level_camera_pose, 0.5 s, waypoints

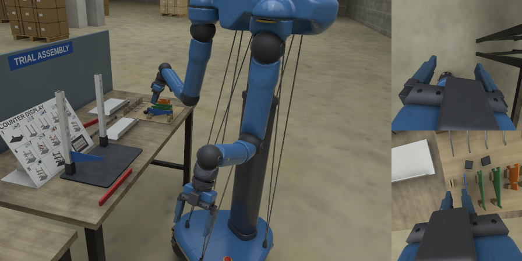R -230 674 1846, -32 95 8, 26 0 97, 24. L 18 677 755, -20 94 -28, -87 -4 49, 94. Base. Camera 1537, 2 42 91, 100 -4 0
R442668711468595508526500597024 L504669439480594472413496549094 B500500500

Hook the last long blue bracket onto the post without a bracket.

R442680719469595508526500597024
